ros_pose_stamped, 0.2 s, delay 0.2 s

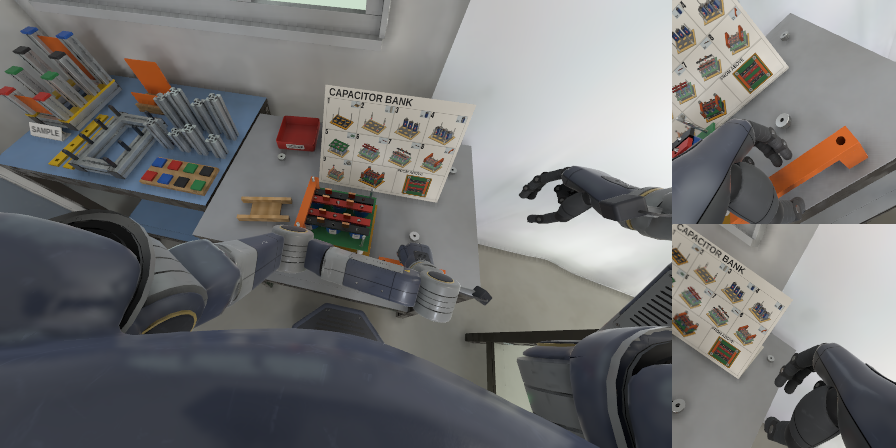R 401 -320 282, 13 16 -98, 98 10 15, 35, tips 15 22 124, 24 71 126, 7 71 125, -10 41 65, -22 39 59. L 306 -159 52, 0 0 -100, -100 1 0, 44, tips 15 -17 125, 24 -76 125, 6 -76 126, -10 -40 67, -21 -39 60. Base. Head 12 63. Camera 94 11 661, 44 9 -89, 21 -98 0
right_pose: {position: {x: 0.4014, y: -0.3204, z: 0.2822}, orientation: {x: -0.663, y: -0.742, z: -0.104, w: 0.006}}
right_gripper: {position: 0.0347}
right_thumb: {thumb_x: 0.0152, thumb_y: 0.0218, thumb_z: 0.1244}
right_index: {index_x: 0.0236, index_y: 0.0715, index_z: 0.1255}
right_middle: {middle_x: 0.0066, middle_y: 0.0715, middle_z: 0.1253}
right_ring: {ring_x: -0.0102, ring_y: 0.0407, ring_z: 0.0654}
right_little: {little_x: -0.0216, little_y: 0.0389, little_z: 0.0594}
left_pose: {position: {x: 0.3060, y: -0.1587, z: 0.0522}, orientation: {x: 0.702, y: -0.712, z: -0.002, w: 0.001}}
left_gripper: {position: 0.0438}
left_thumb: {thumb_x: 0.0149, thumb_y: -0.0175, thumb_z: 0.1247}
left_index: {index_x: 0.0237, index_y: -0.0763, index_z: 0.1254}
left_middle: {middle_x: 0.0063, middle_y: -0.0762, middle_z: 0.1256}
left_ring: {ring_x: -0.0100, ring_y: -0.0399, ring_z: 0.0665}
left_little: {little_x: -0.0214, little_y: -0.0392, little_z: 0.0598}
base: {forward: 0.0000, left: 0.0000, turn_left: 0.000}
head: {pan: 0.208, tilt: 1.101}

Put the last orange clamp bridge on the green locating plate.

right_pose: {position: {x: 0.4014, y: -0.3206, z: 0.2822}, orientation: {x: -0.663, y: -0.742, z: -0.104, w: 0.006}}
right_gripper: {position: 0.0346}
right_thumb: {thumb_x: 0.0152, thumb_y: 0.0219, thumb_z: 0.1244}
right_index: {index_x: 0.0235, index_y: 0.0717, index_z: 0.1255}
right_ring: {ring_x: -0.0102, ring_y: 0.0406, ring_z: 0.0649}
right_little: {little_x: -0.0215, little_y: 0.0393, little_z: 0.0593}
left_pose: {position: {x: 0.3065, y: -0.1579, z: 0.0530}, orientation: {x: 0.702, y: -0.712, z: -0.002, w: 0.001}}
left_gripper: {position: 0.0357}
left_thumb: {thumb_x: 0.0149, thumb_y: -0.0235, thumb_z: 0.1247}
left_index: {index_x: 0.0237, index_y: -0.0713, index_z: 0.1254}
left_middle: {middle_x: 0.0063, middle_y: -0.0702, middle_z: 0.1256}
left_ring: {ring_x: -0.0100, ring_y: -0.0399, ring_z: 0.0666}
left_little: {little_x: -0.0212, little_y: -0.0392, little_z: 0.0599}
base: {forward: 0.0000, left: 0.0001, turn_left: 0.000}
head: {pan: 0.206, tilt: 1.100}
